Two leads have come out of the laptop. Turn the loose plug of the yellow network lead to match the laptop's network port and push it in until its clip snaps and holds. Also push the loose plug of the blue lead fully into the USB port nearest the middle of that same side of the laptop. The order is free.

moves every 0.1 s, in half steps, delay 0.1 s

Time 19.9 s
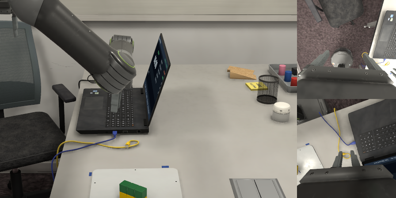C522 R474661628488599502510500599025e479601553 L368615682500600500600500501110e336583619

R502486490500462502500
R504486488500464504500
R504486488500464504500
R504488488500464502500
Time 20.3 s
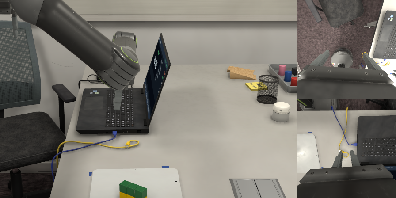C522 R475658626486599498485499599025e480599554 L367615682500600500600500501110e336583619

R504488490500464502500
R504490490498466502500
R504492490498466502500
R506492490498464502500
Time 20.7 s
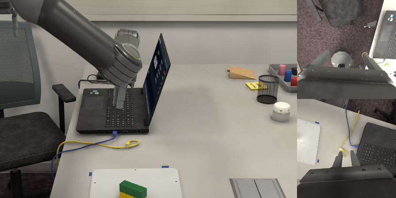C522 R476656624485599493455500589025e482597554 L368615682500600500600500501110e336583619

R506492490498466502500
R506492492500466502500
R506492492498466502500
R506494492498468502500
